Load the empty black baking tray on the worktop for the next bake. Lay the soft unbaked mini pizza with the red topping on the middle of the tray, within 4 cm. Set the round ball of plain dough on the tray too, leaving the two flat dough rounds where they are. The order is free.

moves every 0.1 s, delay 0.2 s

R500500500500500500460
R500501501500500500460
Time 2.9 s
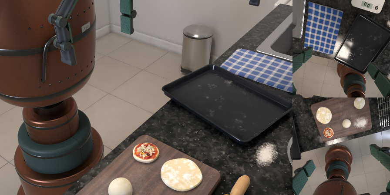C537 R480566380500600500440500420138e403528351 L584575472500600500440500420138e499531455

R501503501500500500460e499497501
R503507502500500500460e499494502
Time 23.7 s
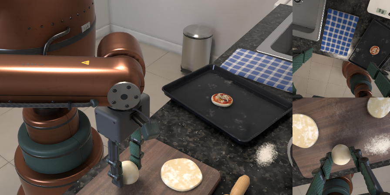C537 R490631365500600500440500420048e406556346 L599568492500600500440500420138e515523470

R518499537
R520500541
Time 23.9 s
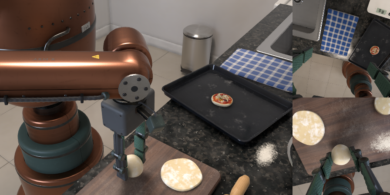C537 R493631372500600500440500420048e412556348 L599568492500600500440500420138e515523470

R522500543
R524500545
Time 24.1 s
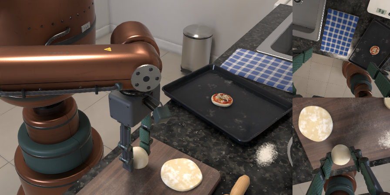C537 R497630378500600500440500420048e417557350 L599568492500600500440500420138e515523470

R526499547e538499519
R526500549
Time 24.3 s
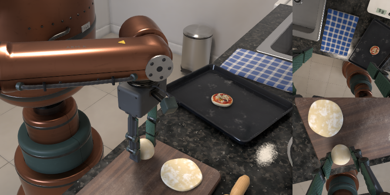C537 R501631385500600500440500420048e423558352 L599568492500600500440500420138e515523470

R527499551
R528500553
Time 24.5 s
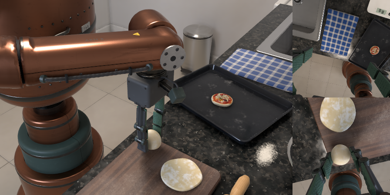C537 R505631394499600500440500420048e430557356 L599568492500600500440500420138e515523470

R530499554
R531500554
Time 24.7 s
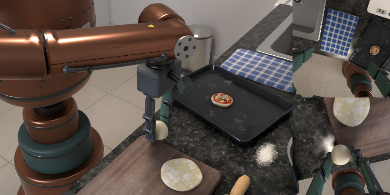C537 R510631402499600500440500420048e437558361 L599568492500600500440500420138e515523470

R531499553
R531500552
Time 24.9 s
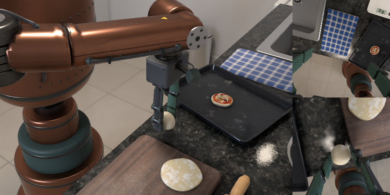C537 R515631412499600500440500420048e445558367 L599568492500600500440500420138e515523470

R529500552
R528500552
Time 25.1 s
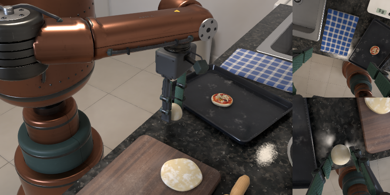C537 R521631421499600500440499420048e452559374 L599568492500600500440500420138e515523470

R526501552
R525502550
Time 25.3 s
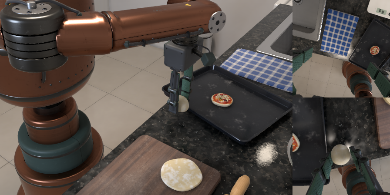C537 R526631430499600500440499420048e458559381 L599568492500600500440500420138e515523470

R524502547
R523502543
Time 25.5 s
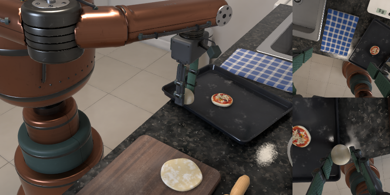C537 R531631439499600500440499420048e463559389 L599568492500600500440500420138e515523470

R521502540
R519504535
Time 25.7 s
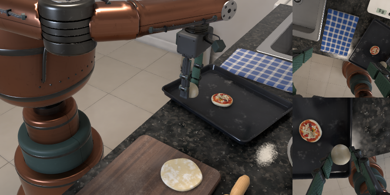C537 R535632447499600500440499420048e467560397 L599568493500600500440500420138e515523470

R517507531
R514512523
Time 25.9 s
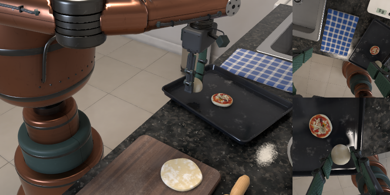C537 R539632454499600500440499420048e470560404 L599568493500600500440500420138e515523470

R509517517
R505519509
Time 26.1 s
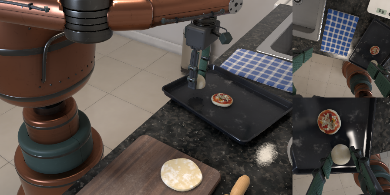C537 R542633459499600500440499420048e472561409 L599568493500600500440500420138e515523470

R502517505
R501512501
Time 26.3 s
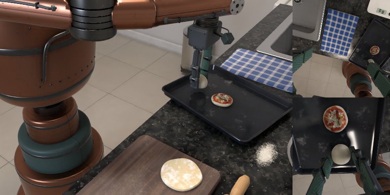C537 R543637462499600500440499420048e473563412 L599568493500600500440500420138e515523470

R500508501
R500504500500500499500
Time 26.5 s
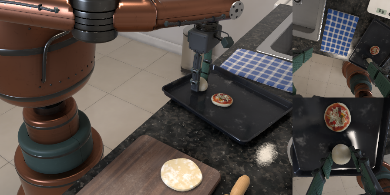C537 R544640462499600500440500420048e473565413 L599568492500600500440500420138e515523470

R500502500
hold
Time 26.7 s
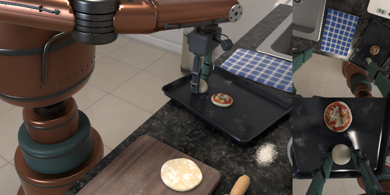C537 R544641462500600500440500420048e473565413 L599568493500600500440500420138e515523470

hold
R500500500500500500509
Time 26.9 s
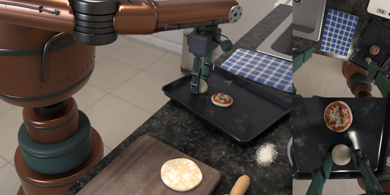C537 R544641462500600500440500420048e473565413 L599568493500600500440500420138e515523470

hold
hold
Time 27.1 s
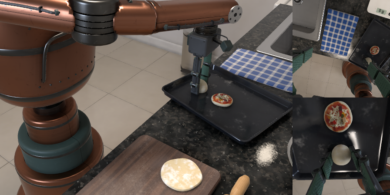C537 R544641462500600500440500420048e473565413 L599568493500600500440500420138e515523470

hold
R499499500500500500511
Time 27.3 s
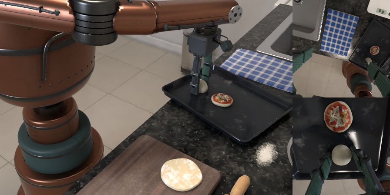C537 R544641462500600500440500420057e473565413 L599568493500600500440500420138e515523470

hold
hold
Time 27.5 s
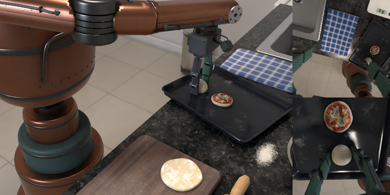C537 R544641462500600500440500420061e473565413 L599568493500600500440500420138e515523470

R500500500
R500500500500500500512
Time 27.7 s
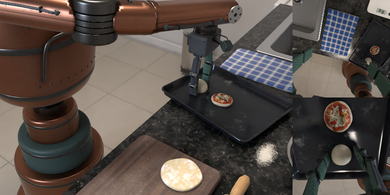C537 R544641462500600500440500420068e473565413 L599568493500600500440500420138e515523470

hold
hold
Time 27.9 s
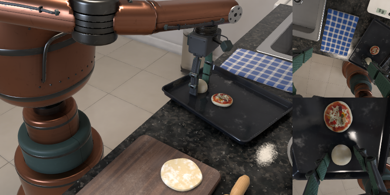C537 R544641462500600500440500420072e473565413 L599568493500600500440500420138e515523470

hold
R499498500
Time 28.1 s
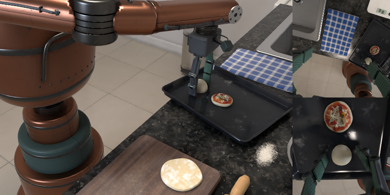C537 R544641462500600500440500420080e473565413 L599568493500600500440500420138e515523470

R499496500
R499491500500500500504
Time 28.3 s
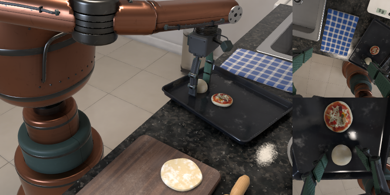C537 R544641462500600500440500420080e473565413 L599568493500600500440500420138e515523470

R499486499
R498480498500500500508
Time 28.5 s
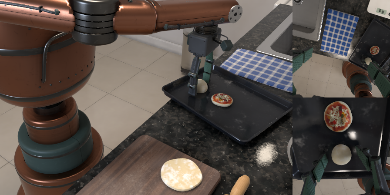C537 R544640462500600500440500420081e473565413 L599568493500600500440500420138e515523470

R497474497
R496470495500500500507
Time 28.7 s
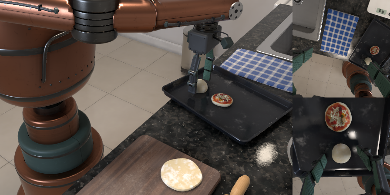C537 R544637462500600500440500420088e473563412 L599568493500600500440500420138e515523470

R493466492
R489467486500500500509
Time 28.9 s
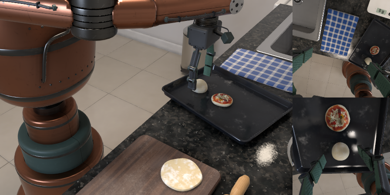C537 R543632461500600500440500420092e473560410 L599568493500600500440500420138e515523470

R483468479
R477472472500500501511
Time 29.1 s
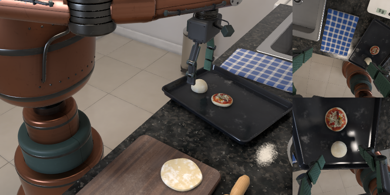C537 R542628460500600500440500420096e472559409 L599568493500600500440500420138e515523470

R473474467
R471476464500500501512
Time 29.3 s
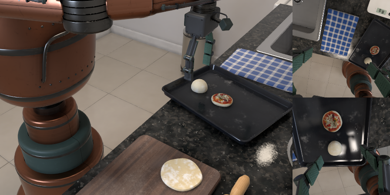C537 R538621455501600500440500420105e469554401 L599568493500600500440500420138e515523470

R471478464
R470480464500500501511
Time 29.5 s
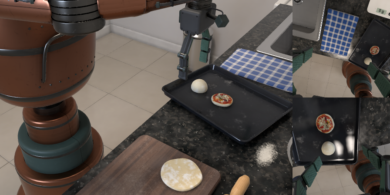C537 R533617449501600500440500420113e466551394 L599568492500600500440500420138e515523470

R470482464
R471483465500500501509
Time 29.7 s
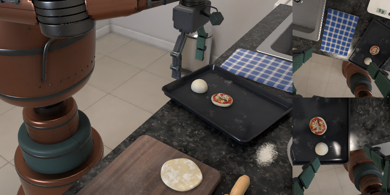C537 R528613443501600500440501420120e461549387 L599568493500600500440500420138e515523470

R474485467
R477486470500500501508
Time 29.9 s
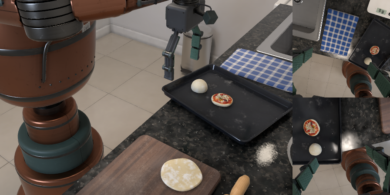C537 R523610437501600500440501420127e457548380 L599568493500600500440500420138e515523470

R479489473
R482490476500500501505
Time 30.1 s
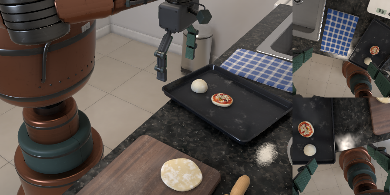C537 R519608431501600500440501420132e452547375 L599568492500600500440500420138e515523470

R484492480
R488493485
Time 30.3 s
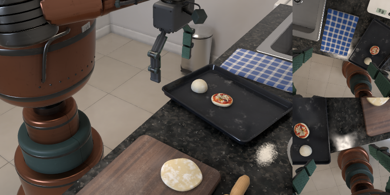C537 R516606427501600500440501420137e448546371 L599568492500600500440500420138e515523470

R491495490
R495497494
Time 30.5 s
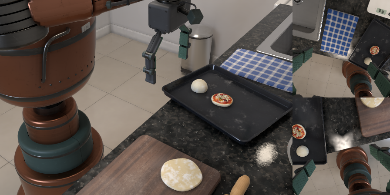C537 R514605424501600500440501420137e447546370 L599568492500600500440500420138e515523470

hold
hold
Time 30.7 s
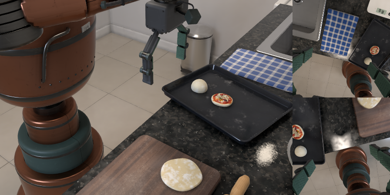C537 R512604423500600500440500420137e445545368 L599568492500600500440500420138e515523470

hold
hold
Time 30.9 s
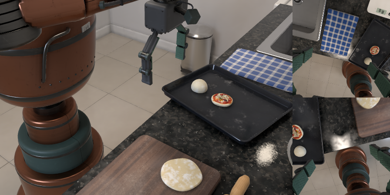C537 R512604422500600500440500420137e445545368 L599568492500600500440500420138e515523470

hold
hold
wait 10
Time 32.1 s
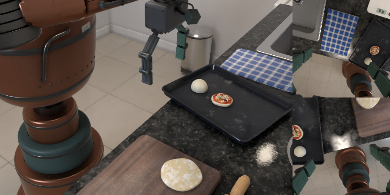C537 R512604422500600500440500420137e445545368 L599568492500600500440500420138e515523470

hold
hold
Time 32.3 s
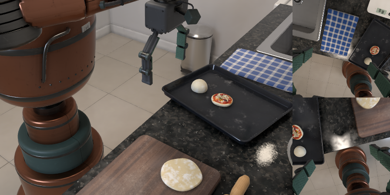C537 R512604422500600500440500420137e445545368 L599568492500600500440500420138e515523470

done
